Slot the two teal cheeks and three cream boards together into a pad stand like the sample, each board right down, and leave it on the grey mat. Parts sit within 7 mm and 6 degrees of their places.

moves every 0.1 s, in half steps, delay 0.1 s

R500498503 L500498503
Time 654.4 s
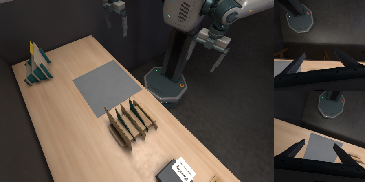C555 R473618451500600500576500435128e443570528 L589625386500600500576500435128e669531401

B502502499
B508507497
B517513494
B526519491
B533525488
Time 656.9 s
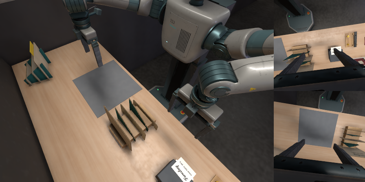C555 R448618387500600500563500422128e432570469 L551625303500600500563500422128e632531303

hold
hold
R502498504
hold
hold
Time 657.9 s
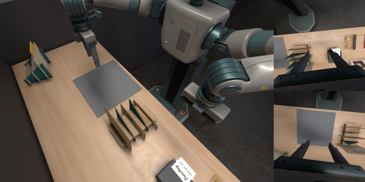C555 R450619383502600501555500417070e433570465 L555622304499600502568503427071e637532304

R536506420502548494474 L600428513515458506473
R535506417502548494500 L599428515517456507500
R533506418501550496500 L595430514517456507500
R533506418501550496500 L584438512517456507500
R533506418499550494500e528494424 L576446509517456507500
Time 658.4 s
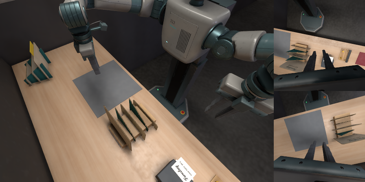C555 R456620366506600502525500403029e437569449 L575608306490599511586514451029e664542309

R533508418499550494500 L567456505519456508500
R532506415497550493500 L558466501520456506500
R534506416497550493500 L547480496522456508500e549584500
R535506415497550493500 L536494491522456508500
R535504417497548493500 L522512486526458508500
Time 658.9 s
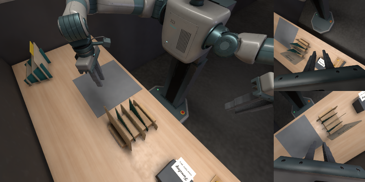C555 R463622349511599499490500401029e443568434 L587600306478596520595525482029e679559312

R536504416496548495500 L506528480526458508500
R534502416496550495500 L488546475530460509500
R531502417496550495500 L471560468530462509500
R531502417496550495500 L456574462533466508500
R531504417496550495500 L444584458535468509500
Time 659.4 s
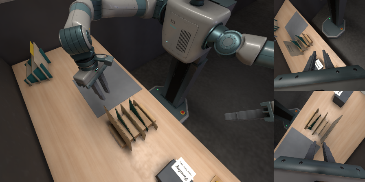C555 R470623331514599494456500410029e451569421 L586608300465589530594532515029e685570313

R530506414493550495500 L433590453536468511500
R530508414493548495500 L425592450535468509500
R530520421493544495500 L414586448534468507500
R525536432495540497500 L404574446531470504500
R517544454496528499500 L393556443527472499500
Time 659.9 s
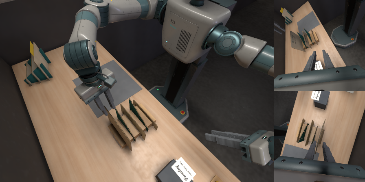C555 R477626313514598486427500431029e462571407 L570628288451576543585529545029e676587302

R508544474497516501500 L387538441522474493500
R504530491 L383522444515478486500
L380508448509480480500
L377500453505486475500
L375492459502490472500
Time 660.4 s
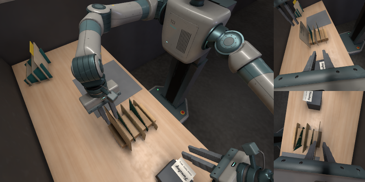C555 R479632309513598484423500437029e463574405 L549634277450574545579517559029e655611290

L381488464501492471500
L396486471499494473500e335486471
L422486480498496479500e376476482
L448488488497498486500e418472489
L472490495
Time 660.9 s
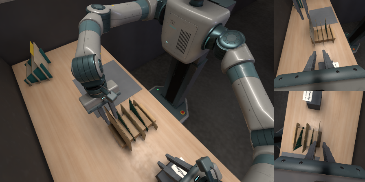C555 R478632309513598484423500437029e463574405 L527633269463581545578501563029e618614282

L488494499498498496500
hold
L499496502
hold
hold
hold
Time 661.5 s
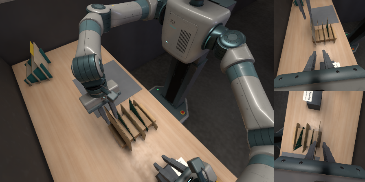C555 R478632309512598484423500437029e463574405 L526632269464582545577500563029e615612281

hold
R502496508 L501496506
hold
L501496506
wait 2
R502510504
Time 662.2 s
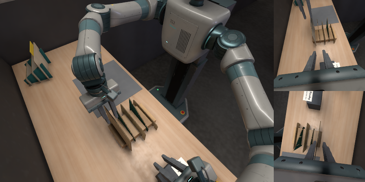C555 R478632309512598484423500437029e462574405 L526632269464582545577500563029e615612281

R505524506498502499500
R508546506
R510560507
R514568507
R515568506500502500500
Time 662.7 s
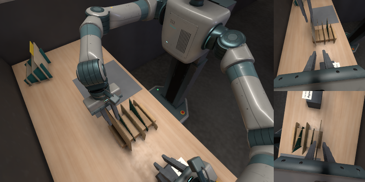C555 R480641310513598483422500437029e460579406 L526632269464582545577500563029e615612281

R512558504
R508542503
R504524501
hold
R501502503
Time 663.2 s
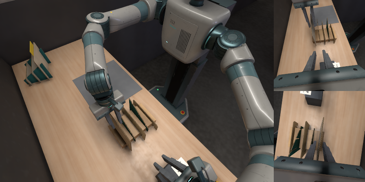C555 R481650310513598484422500438029e460583406 L526632269464582545577500563029e615612281

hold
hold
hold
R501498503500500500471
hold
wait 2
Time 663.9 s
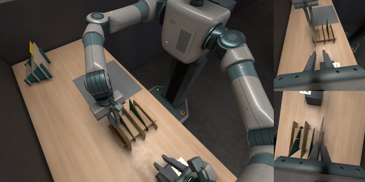C555 R481650310513598484422500438003e460584405 L526632269464582545577500563029e615612281

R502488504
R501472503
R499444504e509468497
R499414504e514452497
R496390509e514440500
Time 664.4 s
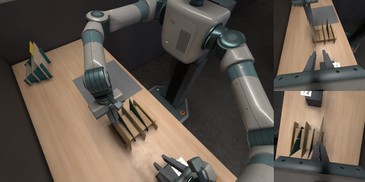C555 R481643310513598484422500438004e460579406 L526632269464582545577500563029e615612281

R487376518
R478370531
R470368540
R465374551500508500500
R461388563500518500500
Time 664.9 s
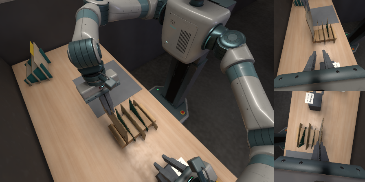C555 R477621314512598483422499438003e461568409 L526632269464582545577500563029e615612281

R460416575500530500500
R461448585500540500500
R463474589501546498500
R465488590501548498500
R466496591501548498500
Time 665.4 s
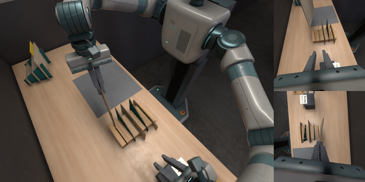C555 R469607330507598480408499462003e451557427 L526632269464582545577500563029e615612281

R468500592500548500500
R468500592500548500500e467482587 L498500510
R465502593500550500500e471482584 L491508520
R465502593501550498500e475484582 L475522539
R466502591501550498500 L458540561
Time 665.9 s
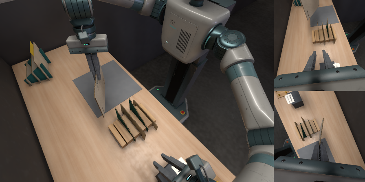C555 R461608348500598479400499495003e443553445 L524633271464582545577500563029e615613281

R466504591501548498500 L446554582
R466502591500548500500 L437562595500502500500
R468502592500548500500 L433564600
R468504592500550500500 L431564600
R469504590501550498500 L432562599
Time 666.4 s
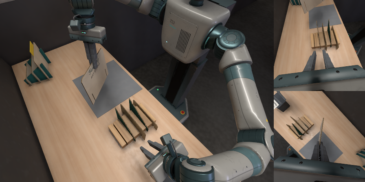C555 R454609366493598479404500529003e439551462 L512646288465582545578500563029e611622283

R467504589501550498500 L433564600
R467502589501548498500e498492569 L440566594
R468500588502548501500 L445570586
R470502589502550501500 L451572578
R470502589500550500500 L456572567
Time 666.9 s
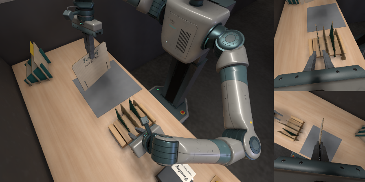C555 R447609383487598483420500560003e439550478 L499660306465582545578500563029e603631287

R470504589500548500500 L463572557
R468502588500546500500 L467568548
R474502577501540498500 L474560538
R479500558503532499500 L479550530
R487500537502520501500 L486534520
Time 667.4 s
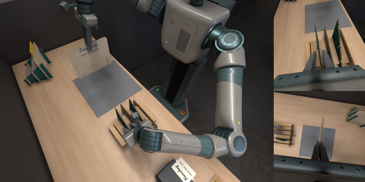C555 R441610398483598487440500580003e439551489 L492672315465582545578500562029e599638290

R494498520
R499498509500504500500
hold
hold
hold
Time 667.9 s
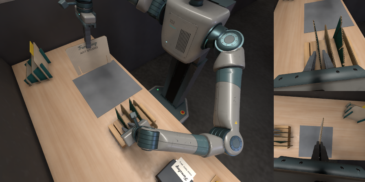C555 R440610401483598489446500584003e439551493 L491676317464582545578500563029e598641291

hold
R503498499
L503500499
hold
R503498499
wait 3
L502498501500502500471
hold
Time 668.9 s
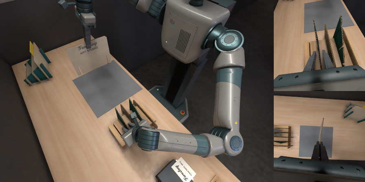C555 R440610401483598489446500584003e439551492 L491676316464582545578500563029e598641291

hold
hold
L501486503
L499468504
L493444510499500502500e480472491
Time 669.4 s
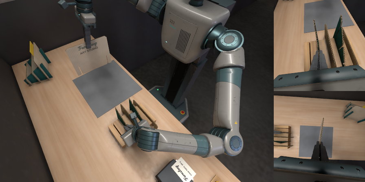C555 R440610401483598489446500584003e439551492 L491676316465582545578500562004e598641291

L486424520
L469424537
L443444561
L421468579
L406488590
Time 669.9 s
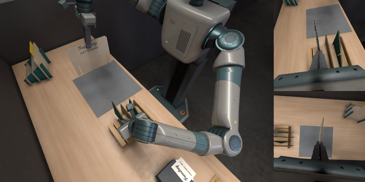C555 R440610401483598489446500584003e439551492 L485663323464582545578500562003e587635291

L400496596
L400504599
L402508600499502502500
L403516598
L404528596499506502500
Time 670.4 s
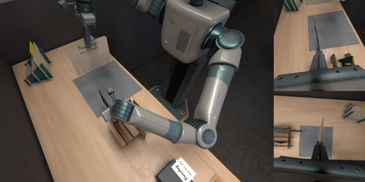C555 R440610401483598489446500584003e439551492 L466663339465582545579500562003e569636298

L403538591499508502500
L406546590500512500500
L408550587499512502500e406502579
L418548587499510502500e416500576
L430538583
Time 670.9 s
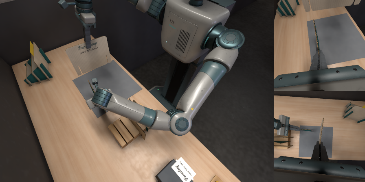C555 R440610401483598489446500584003e439551492 L444672360469582547583500556003e545638315

L447526573
L462514559
L476504542
L488500524502500501500
hold
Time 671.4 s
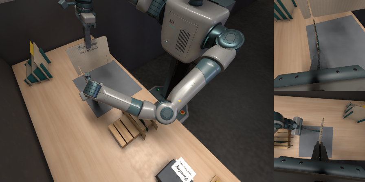C555 R440610401483598489446500584003e439551492 L434677372469582547584500554003e537638323

hold
hold
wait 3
L504498498
hold
hold
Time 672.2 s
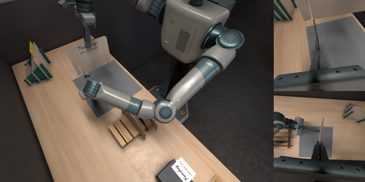C555 R440610401483598489446500584003e439551492 L433677373469582548584500554003e536638324

R506508502 L503500499
R507518505e499504502 L503502499
R507526505 L503506499
R505528503 L502506501
R503526502
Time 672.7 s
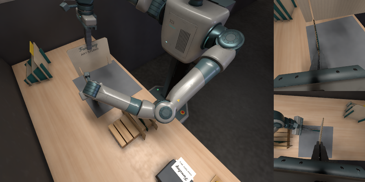C555 R440614401483598489446500584003e439551493 L433678373469582548584500554003e537639324

R503522502
hold
R504506501
hold
hold
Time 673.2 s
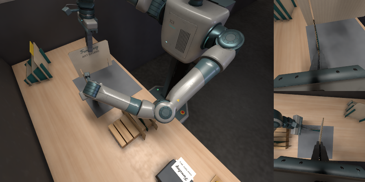C555 R440617402483598489446500584003e438553493 L433678373469582548584500554003e537639324

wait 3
R506498499
hold
hold
L503498499500500500525
hold
hold
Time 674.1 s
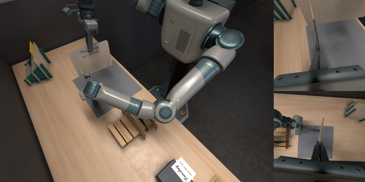C555 R441617402483598489445500584003e438553493 L433678373469582548584500554029e537639324

hold
L508488496
L512474486
L521454473
L530434457
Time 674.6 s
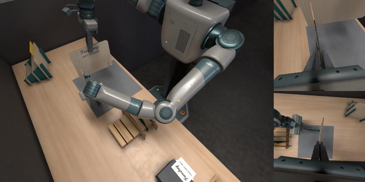C555 R440617402483598489446500584003e438553493 L434676372469582548584500554028e537638323

L549424447
L573422444500498500500
L598430446501496498500e570486427
L616440449501496498500e585492423
L626446451501494498500
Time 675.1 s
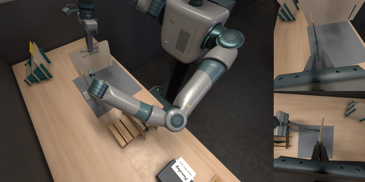C555 R441617402483598489445500584003e438553493 L446662362468582547583500556028e545635313

L632450453
R503498499 L635452453501494498500
L632452450
L631454447501496498500
L628458445501496498500
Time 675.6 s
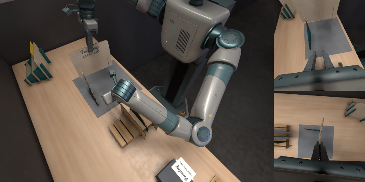C555 R441617402483598489446500584003e438553493 L472652352466582546581501559028e566634298

L628468442501496498500
L628478435499496497500
L625490426
L619504417501498498500
L609520410501498498500
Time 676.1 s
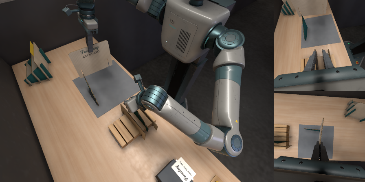C555 R441617401483598489445500584003e438553493 L500647337464582545579501562028e596631287

L598532405
L577548417
L550564445
L521576480
L497582508
